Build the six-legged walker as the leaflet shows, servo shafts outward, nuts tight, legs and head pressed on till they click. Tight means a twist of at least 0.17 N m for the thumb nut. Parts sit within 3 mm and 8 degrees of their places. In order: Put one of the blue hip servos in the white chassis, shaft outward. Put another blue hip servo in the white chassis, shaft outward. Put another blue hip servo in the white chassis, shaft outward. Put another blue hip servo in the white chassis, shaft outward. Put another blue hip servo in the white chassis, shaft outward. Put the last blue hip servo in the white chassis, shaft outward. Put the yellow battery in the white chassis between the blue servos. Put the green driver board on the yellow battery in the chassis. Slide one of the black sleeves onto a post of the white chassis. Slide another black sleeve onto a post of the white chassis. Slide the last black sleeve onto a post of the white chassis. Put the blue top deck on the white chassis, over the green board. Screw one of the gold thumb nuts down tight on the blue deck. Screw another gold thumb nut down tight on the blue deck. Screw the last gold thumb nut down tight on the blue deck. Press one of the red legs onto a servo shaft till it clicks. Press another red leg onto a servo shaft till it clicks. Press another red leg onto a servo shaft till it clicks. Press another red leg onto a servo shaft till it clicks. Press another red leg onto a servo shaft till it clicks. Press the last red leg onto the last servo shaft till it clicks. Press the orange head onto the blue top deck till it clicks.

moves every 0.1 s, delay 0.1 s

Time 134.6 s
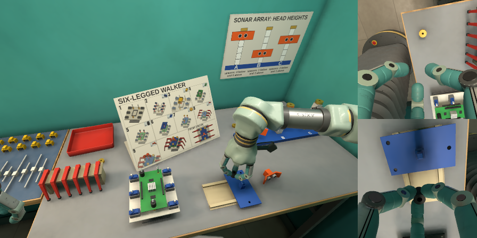C539 R538622334500600500459500409009t500490646i512507646m488507645e605557313 L409593286500600500447500585026t500520646i518489647m482490647e357552243 E487538

R424486505500482500500
R424485505500482500500e426467536 Le500501501
R424486505500482501500e424466530
R425485505500483501500e423471524
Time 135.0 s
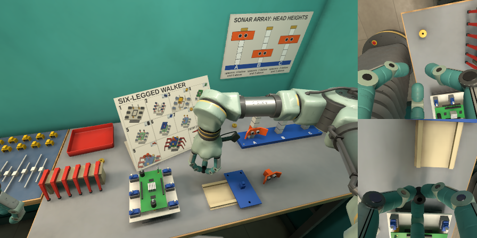C539 R513617336500600500479500402009t500490646i512507646m488507645e582549326 L409592286500600500447500585026t500520646i518489647m482490647e357552242 E487538

R425486505500483501500
R429488504500484501500
R435492504500485501500
R449497503500488500500
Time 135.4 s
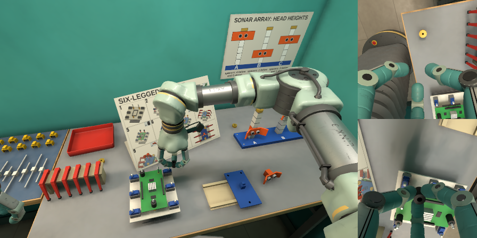C539 R489614338500600499497499400009t500490646i512507646m488507645e559545331 L409593286500600500447500585026t500520646i518489647m482490647e357552242 E487538

R467503502501492500500
R484505501
R495504500501498501500
hold
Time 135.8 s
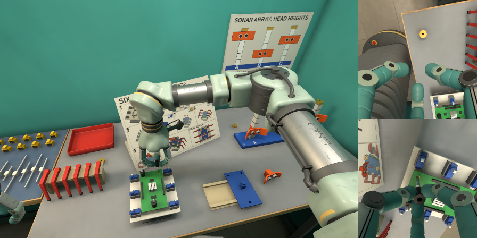C539 R480615339501600500504500400009t500490646i512507646m488507645e550546331 L409593286500600500447500585026t500520646i518489647m482490647e357552243 E487538

R501500499t500511494i482490488
hold
hold
hold
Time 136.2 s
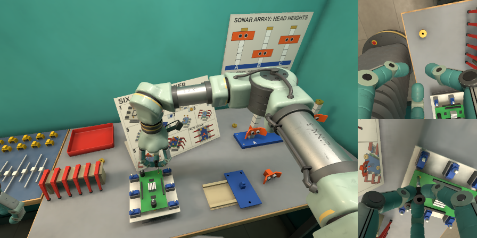C539 R480615339500600500505500400009t500490646i512507646m488507645e550546331 L409593286500600500447500585026t500520646i518489647m482490647e357552242 E487538

hold
R503499500
hold
hold
R502499499
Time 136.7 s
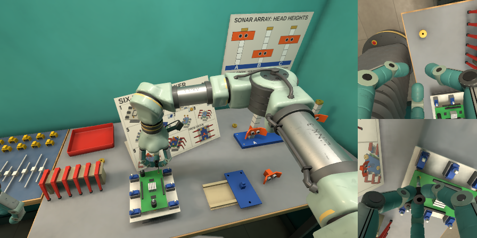C539 R480615339500600500505500400009t500490646i512507646m488507645e550546331 L409593286500600500447500585026t500520646i518489647m482490647e357552242 E487538

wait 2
R502500499
R502502500500500499500
R502504500
R501506501500500498500
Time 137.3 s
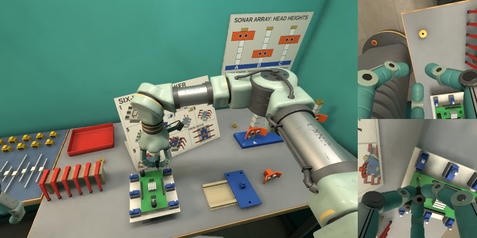C539 R481616339501600500505500400009t500490646i512507646m488507645e550547331 L409593286500600500447500585026t500520646i518489647m482490647e357552242 E487538

R501506501
R501506500
R501506499
R501506499
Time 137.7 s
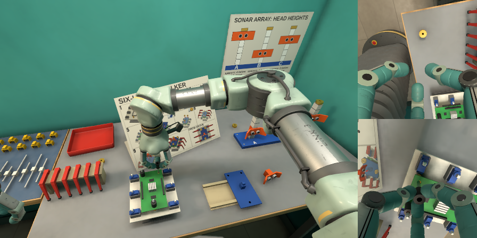C539 R481619339502600500505500400009t500490646i512507646m488507645e549548331 L409593286500600500447500585026t500520646i518489647m482490647e357552242 E487538

R501507499
R501507499
R502507499
R502506499
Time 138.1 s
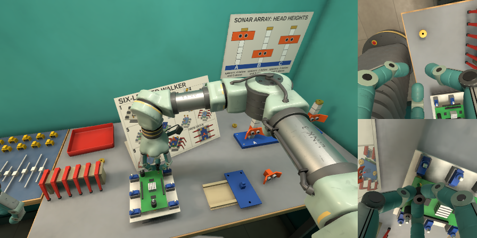C539 R481621339502600500505500400009t500490646i512507646m488507645e549550332 L409593286500600500447500585026t500520646i518489647m482490647e357552242 E487538

R502506499
R501506499
R501506499
R501506499
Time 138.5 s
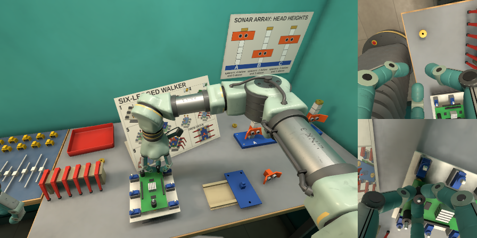C539 R481624339502600500505500400009t500490646i512507646m488507645e549551332 L409593286500600500447500585026t500520646i518489647m482490647e357552242 E487538

R501506499
hold
hold
hold
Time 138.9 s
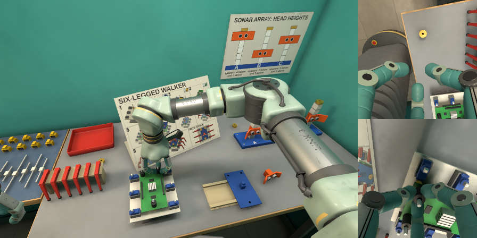C539 R481626339502600500505500400009t500490646i512507646m488507645e549552332 L409593286500600500447500585026t500520646i518489647m482490647e357552242 E487538

Rt501510495i482492489m515493492
Rt500505498i491496496m507496497
R501498499t500499500i500499500m501500500
R501497500t500498500i502500500m499501500
R501496500t500497500i502501500m498502500
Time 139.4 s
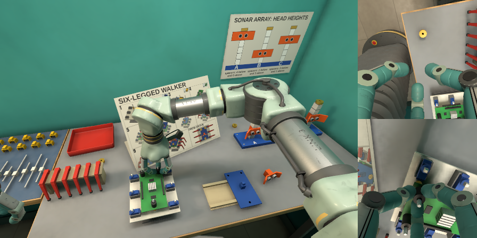C539 R481626339502600500505500400012t500488646i513507647m487507646e549552332 L409593286500600500447500585026t500520646i518489647m482490647e357552242 E487538

R501492500t500497499i503502499m497502499
R503487499t500491500i506504500m493504500
R514478498500499500500
R528472496500498500500t500493501i503502501m496502501
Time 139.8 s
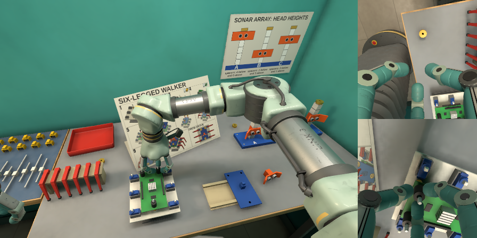C539 R481623339502600500505500400023t500482646i518510646m483510646e550550331 L409593286500600500447500585026t500520646i518489647m482490647e357552242 E487538

R549477495500497500500i501501500
R565488493499496501500
R576501493499495501500
R580508493499495501500
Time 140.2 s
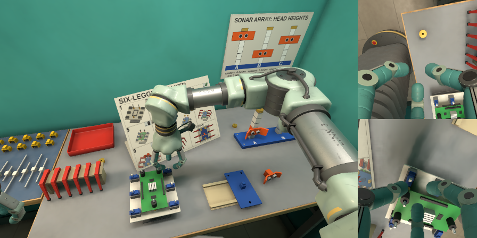C539 R496617338501600500508500400029t500477647i519511646m480512647e568546330 L409593286500600500447500585026t500520646i518489647m482490647e357552243 E487538

R580511492500495500500
R579511492500495500500
R579511492500495500500
R579511492500495500500
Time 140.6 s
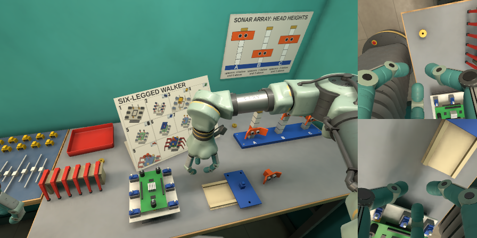C539 R522621336501600500514500401030t500477647i520511646m480512647e593548321 L409593286500600500447500585026t500520646i518489647m482490647e357552242 E487538

R577512493500495500500
R573512493500496500500
R559513494500497500500
R542512495500497500500
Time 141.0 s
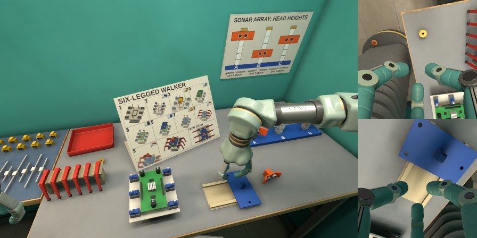C539 R547625334500600500519500402030t500477647i520511646m480512647e612550307 L408593286500600500447500585026t500520646i518489647m482490647e356552242 E487538

R523508497
hold
hold
hold
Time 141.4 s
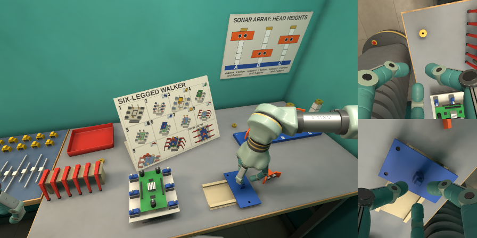C539 R555628333500600500522500402030t500477647i520511646m480512647e616551303 L408593286500600500447500585026t500520646i518489647m482490647e356552243 E487538

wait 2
R500499499
hold
R499499499
hold
R499499499
hold
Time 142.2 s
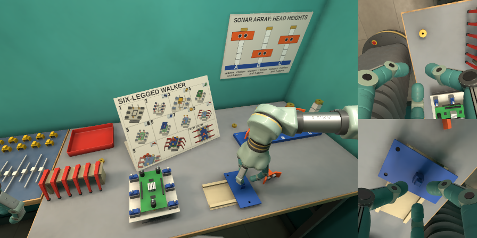C539 R555628333500600500522500402030t500477647i520511646m480512647e616551303 L408593286500600500447500585026t500520646i518489647m482490647e356552243 E487538

hold
R501507498
R502515497500501500500
R502525497
R502529497
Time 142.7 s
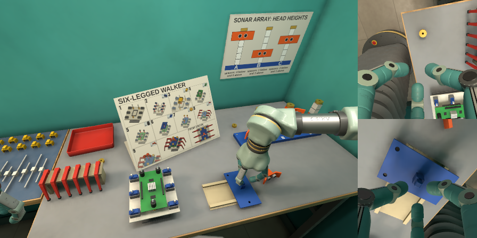C539 R555631333500600500521500402030t500477647i520511646m480512647e616553303 L408593286500600500447500585026t500520646i518489647m482490647e356552243 E487538

R501526498
R500519498e496508504
R500510499e496502504
hold
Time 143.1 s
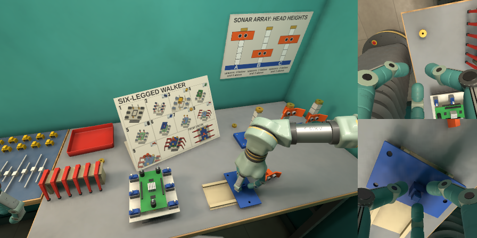C539 R555639332500600500521500402030t500477647i520511646m480512647e615556304 L408593286500600500447500585026t500520646i518489647m482490647e356552243 E487538

hold
hold
hold
Rt500505500i497498500m503498500
Ri496498500m504498500
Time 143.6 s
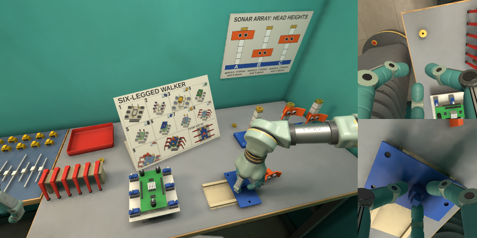C539 R555639332500600500521500402029t500477647i520511646m480511647e615555304 L408592286500600500447500585026t500520646i518489647m482490647e356552243 E487538

Rt500506500m504497500
Rt500505500i496498500m504497500
Rt500505500i496498500m504497500
Rt500506500i496498500m505498500
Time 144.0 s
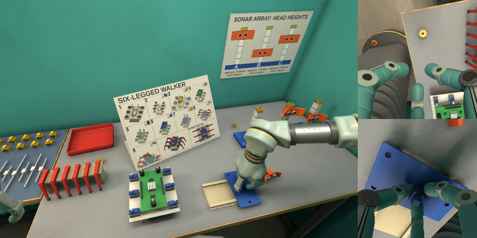C539 R555639332500600500521500402018t500484647i515509646m485508647e615555304 L408592286500600500447500585026t500520646i518489647m482490647e356552243 E487538

Rt500503499i497498499m504498499
Rt500508495i490494494m511494494
R500499499t500513492i483490489m517490489
Rt500514492i481489488m519489487
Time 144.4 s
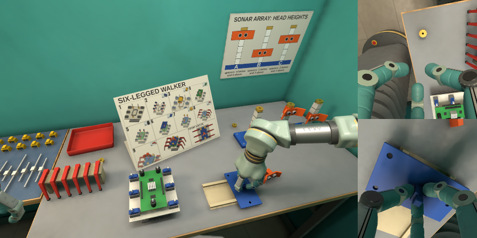C539 R555639332500600500521500402014t500487646i514508646m486507647e615555304 L408592286500600500447500585026t500520646i518489647m482490647e357552243 E487538

R499498499i482490489m518490488
R497493499
R492486498m518491489
R477478497
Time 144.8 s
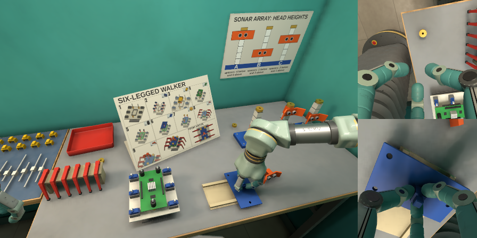C539 R555638332500600500521500402012t500488646i514507646m487507646e615555305 L408592286500600500447500585026t500520646i518489647m482490647e356552243 E487538

R460472494
R443469492
R434468491
R429469490
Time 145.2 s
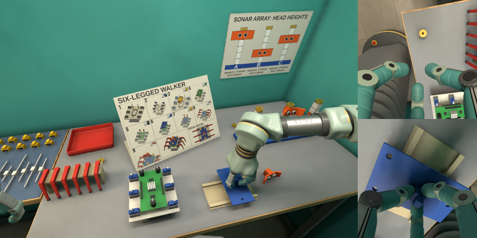C539 R541630331500600500521500402012t500488646i514507646m487507646e604551314 L408592286500600500447500585026t500520646i518489647m482490647e356552243 E487538

R427469490
R427470490
R427470489e430485529
R427470489e429484524
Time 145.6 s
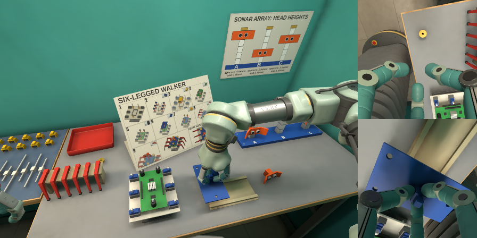C539 R518620328500600500521500402012t500488646i514507646m487507646e584547325 L409592286500600500447500585026t500520646i518489647m482490647e357552243 E487538

R427470489i481492489e427481518
R427471490e426483513
R429475490e427487508 L501499499
R437487491
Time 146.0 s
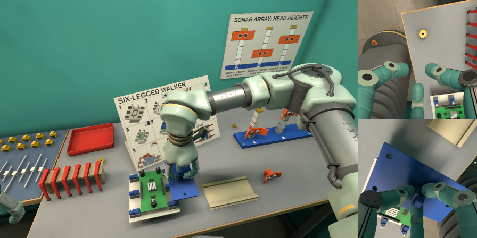C539 R494611325501600500521500402012t500488646i513508646m487507646e560541330 L409592286500600500447500585026t500520646i518489647m482490647e357552242 E487538

R449502492
R469513495
R485515497
R497511499
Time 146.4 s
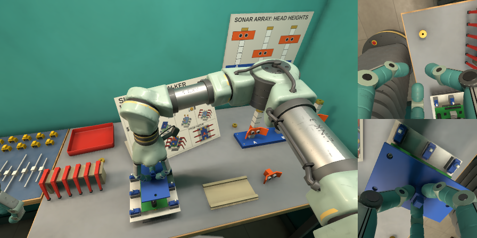C539 R478612323501600500521500402012t500488646i513508646m487507646e547543331 L409592286500600500447500585026t500520646i518489647m482490647e357552243 E487538

hold
hold
hold
Rt500512494m519492489
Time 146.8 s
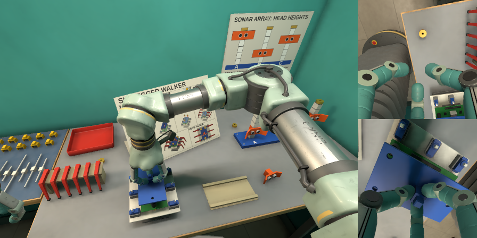C539 R477614323500600500521500402012t500488646i513508646m487507646e546545331 L409592286500600500447500585026t500520646i518489647m482490647e357552243 E487538

hold
hold
hold
R503498499
hold
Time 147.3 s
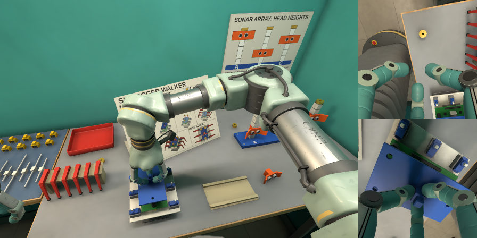C539 R477614323500600500521500402012t500488646i513508646m487507646e546545331 L409592286500600500447500585026t500520646i518489647m482490647e357552243 E487538

hold
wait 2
R501500500
R501502501
R501505501499500500500
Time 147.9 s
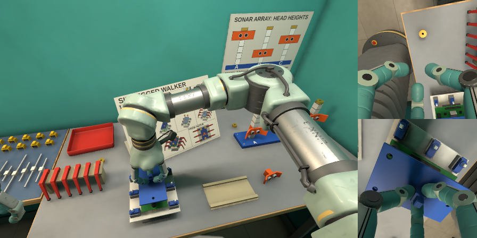C539 R477614323500600500521500402012t500488646i513508646m487507646e547545331 L409592286500600500447500585026t500520646i518489647m482490647e357552243 E487538

R501506501
R501506501
R501506500
R501506500
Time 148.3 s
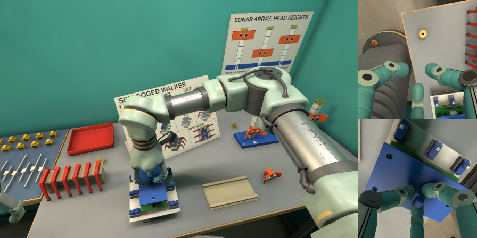C539 R477616324500600499521499402012t500488646i513508646m487507646e546546331 L409592286500600500447500585026t500520646i518489647m482490647e357552243 E487538

R501507499
R501506499t500511494i480492488
hold
hold
